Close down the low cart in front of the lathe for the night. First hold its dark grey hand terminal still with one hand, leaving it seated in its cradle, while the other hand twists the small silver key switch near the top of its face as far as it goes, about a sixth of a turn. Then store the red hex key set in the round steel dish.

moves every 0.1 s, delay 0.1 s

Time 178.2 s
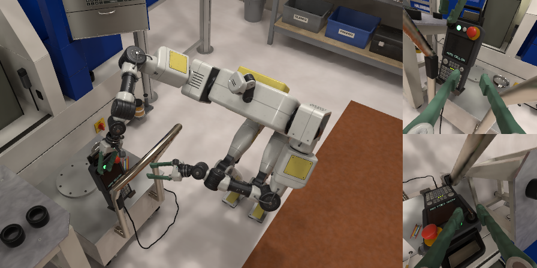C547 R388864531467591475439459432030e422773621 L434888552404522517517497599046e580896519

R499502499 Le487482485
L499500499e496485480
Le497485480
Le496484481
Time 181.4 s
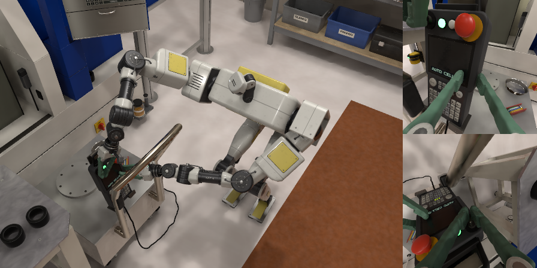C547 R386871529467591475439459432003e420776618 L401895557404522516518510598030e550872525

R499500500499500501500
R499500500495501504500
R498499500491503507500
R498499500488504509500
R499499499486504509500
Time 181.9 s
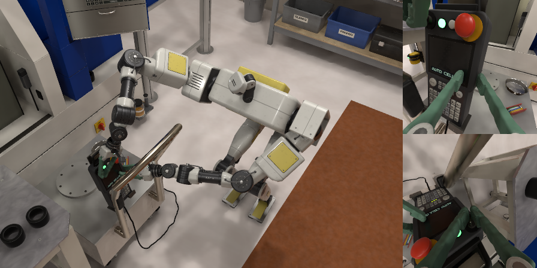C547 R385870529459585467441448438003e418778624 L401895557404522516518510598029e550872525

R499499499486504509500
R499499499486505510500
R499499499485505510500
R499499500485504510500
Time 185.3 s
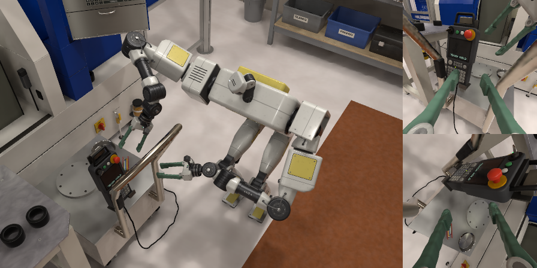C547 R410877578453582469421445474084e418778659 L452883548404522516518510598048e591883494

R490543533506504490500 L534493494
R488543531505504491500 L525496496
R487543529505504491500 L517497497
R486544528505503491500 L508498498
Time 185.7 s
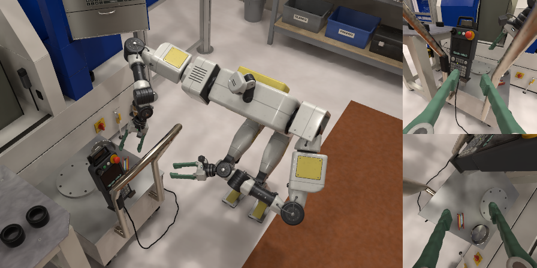C547 R406895592465591478412460475084e415796673 L467880546404522516518510598048e604884489

R486544527504503492500
R485544527504504492500 L500500500
R485543527504504492500 L500500500
R484542527504503492500
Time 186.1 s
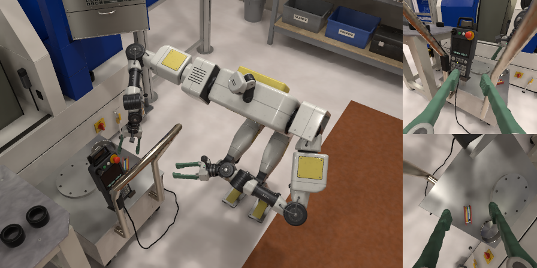C547 R400915604477596486406474477084e416809680 L470879545404522516518510598048e606884488

R485542528504503492500
R485543528504503492500
R487543527504503492500
R488540525504503493500
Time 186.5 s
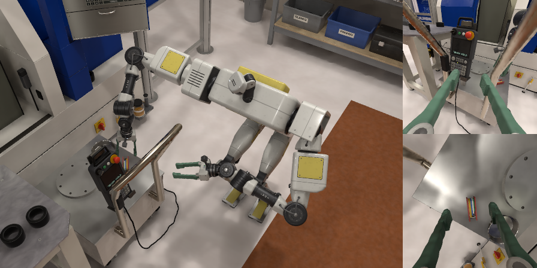C547 R393934616489599493403488480084e414812678 L470879545404522516518510598048e606884489

R489534522503502494500
R491526516502502495500
R494519511502502497500
R497510506501501499500 L500500500
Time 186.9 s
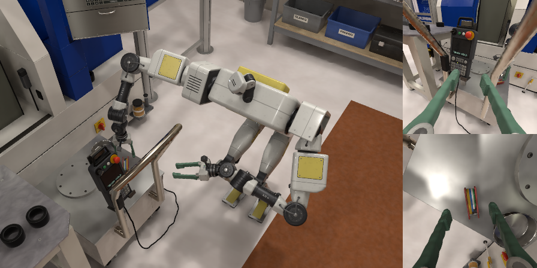C547 R388949625499600499401499484084e411813669 L470879545404522516518510598048e606884489

hold
hold
hold
R498512499
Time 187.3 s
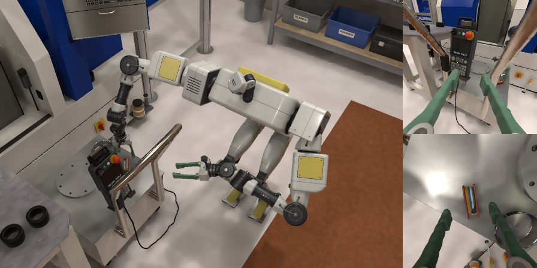C547 R387951627500600500401500484084e410814667 L470879545404522516518510598048e606884489

R497523498500501500492
R498525499
R498521499
R499519499 Le500497497
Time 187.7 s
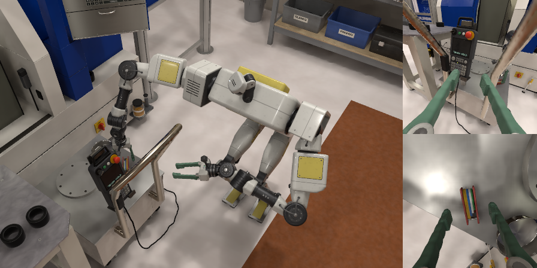C547 R387959627500600500401500485079e409817660 L469880545404522516518510598048e606884489

R501518499
R501518499
R500516501
R500510501
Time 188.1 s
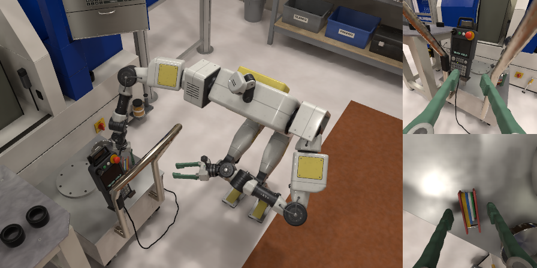C547 R387968626500600500401500485076e408823654 L470879545404522516518510598048e606883488

hold
hold
R500500500500501500460
R500500500500501500460
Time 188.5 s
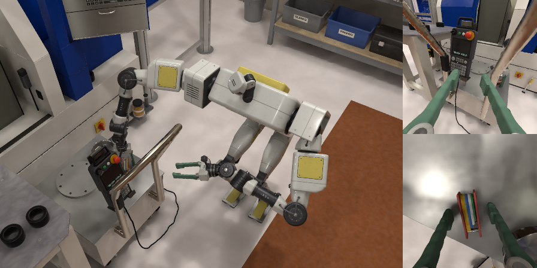C547 R387970626500600500401500485076e408824653 L470879545404522516518510598048e606883488

R500500500500500500460
R500500500500500500460
R500500500500500500460
R500500500500500500460
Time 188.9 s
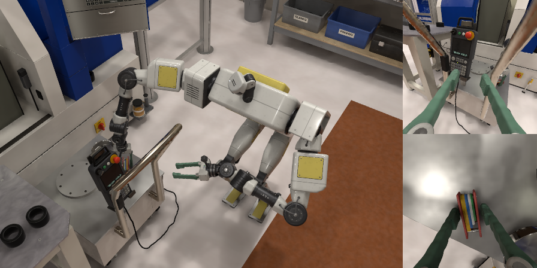C547 R387970626500600500401500486036e408824653 L470879545404522516518510598048e606883488

hold
hold
hold
hold
R499488500
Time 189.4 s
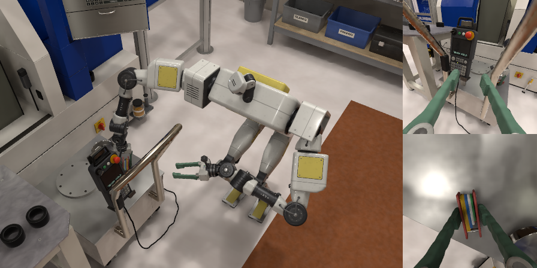C547 R387970626500600500401500486035e408824653 L470879545404522516518510598048e606883488

R499476500
R498468500
R496467503
R490473506
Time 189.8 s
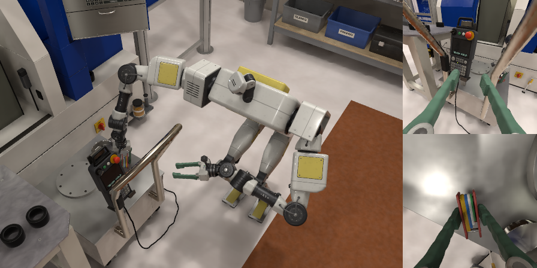C547 R386961627499600500401499486035e408819659 L470879545404522516518510598048e606883488

R486482509
R491491506
hold
hold
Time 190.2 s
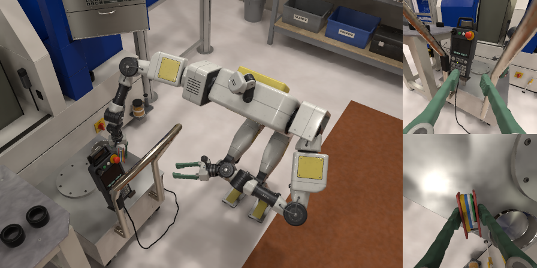C547 R382953629500600500401500486035e410815665 L470879545404522516518510598048e606883488

hold
R488500507
R476501516
R469501523
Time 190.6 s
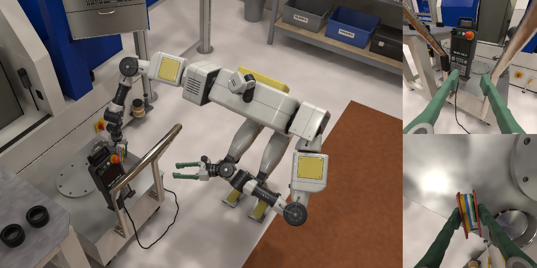C547 R380953630500600500401500486035e410815665 L470879545404522516518510598048e606883488

R466501526
R464502526
R465502526
R466502525
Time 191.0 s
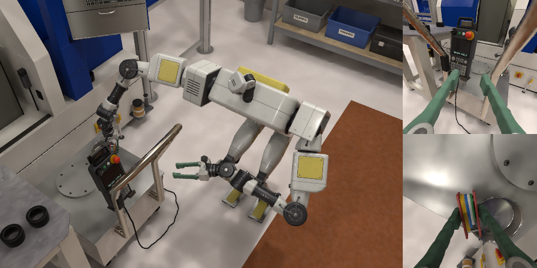C547 R364954642501600500401500486035e409819662 L470879545404522516518510598048e606883488

R469501523
R475501519
R481501515
R489500508
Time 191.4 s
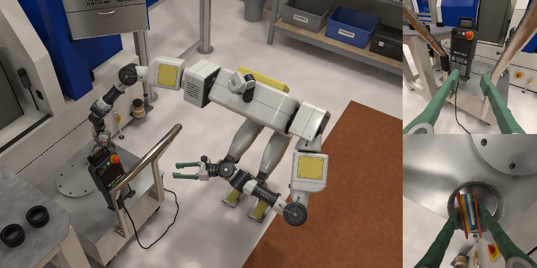C547 R353955651501600500401500486035e408823659 L470879545404522516518510598048e606883488

hold
hold
hold
R500509498
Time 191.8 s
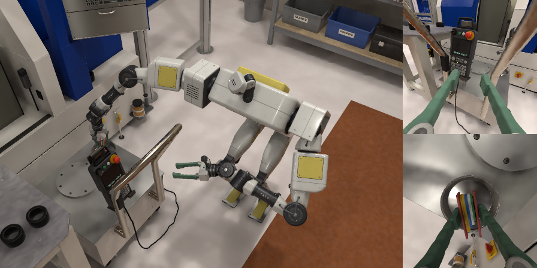C547 R350955652500600500401500486035e408825658 L470879545404522516518510598048e606883488

R500519496
R500520496
R499516498
R499514500
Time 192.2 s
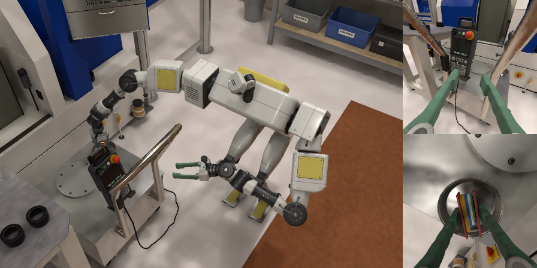C547 R350961651500600500401500486035e408830655 L469880545404522516518510598048e606883488

R500513501
R500508500
hold
hold
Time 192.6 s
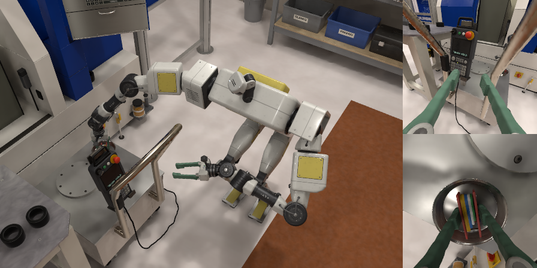C547 R350966651500600500401500486035e409835653 L470879545404522516518510598048e606883488

hold
R500501501500500500523
hold
hold
hold
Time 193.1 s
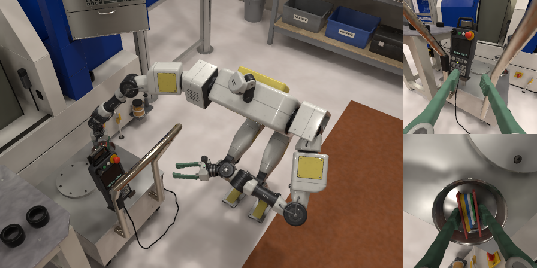C547 R350967652500600500401500486042e409836653 L470879545404522516518510598048e606883488

hold
hold
R500493499
R500482500
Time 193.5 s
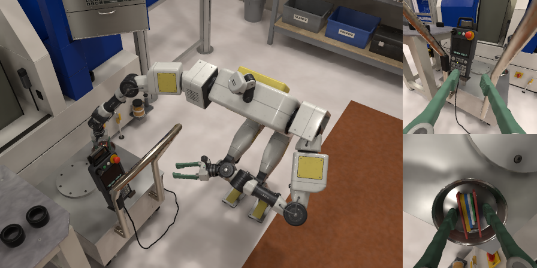C547 R350967652500600500401500486058e409834653 L470879545404522516518510598048e606883488

R500470500e500474515
R502462500e501472522
R506457499e505474531
R512455498e508478537
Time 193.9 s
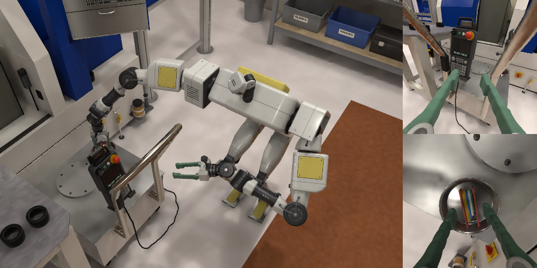C547 R350955651499600500401499486058e409826659 L470879545404522516518510598048e606883488

R514459498e510483534
R512467499
R508478499
R504491500
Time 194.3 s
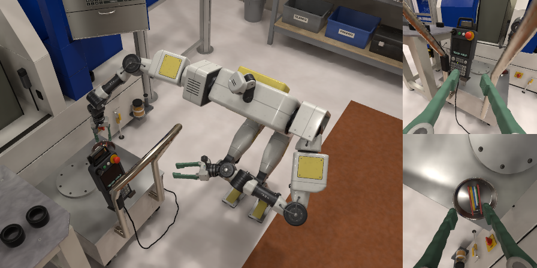C547 R355938651499600499401499486058e413818675 L470879545404522516518510598048e606883488

hold
hold
hold
R500499500
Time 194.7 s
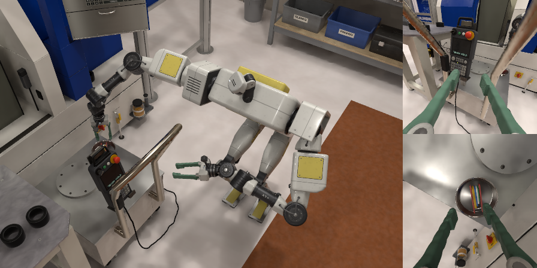C547 R356936651500600500401500486058e413817676 L470879545404522516518510598048e606883488

hold
R500500500
hold
hold
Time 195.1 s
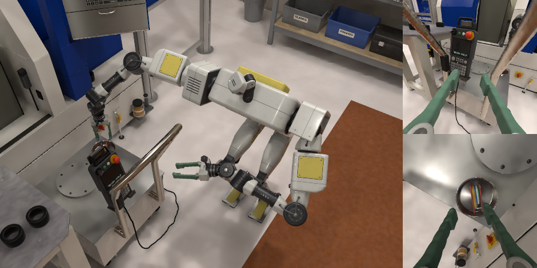C547 R356935651500600500401500486058e413817676 L470879545404522516518510598048e606883488

hold
hold
hold
hold
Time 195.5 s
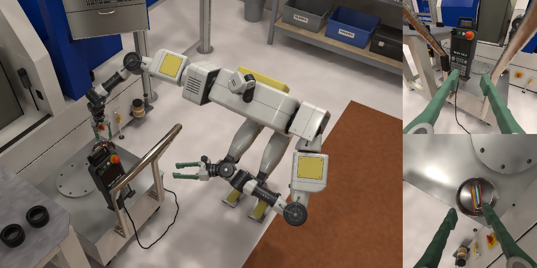C547 R356935651500600500401500486058e413817676 L470879545404522516518510598048e606883488

hold
hold
hold
hold
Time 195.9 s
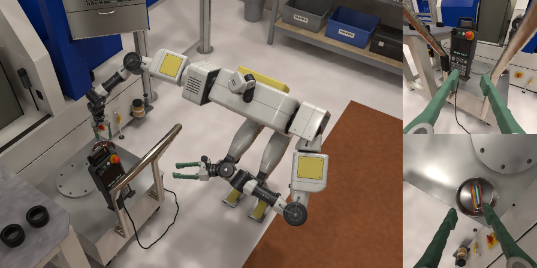C547 R356935651500600500401500486058e413817676 L470879545404522516518510598048e606883488

done
